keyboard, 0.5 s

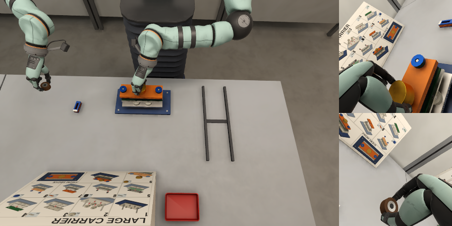R -434 624 369, -11 99 -12, -32 -15 -94, 15, tips 13 20 104, 12 57 105, 6 38 53. L -95 669 386, 0 100 0, 44 0 90, 24, tips 13 -13 104, 12 -62 105, 5 -37 53. Base. Camera 792, 2 92 39, 100 -3 0

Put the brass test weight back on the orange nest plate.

R> x15 L> f4 x15
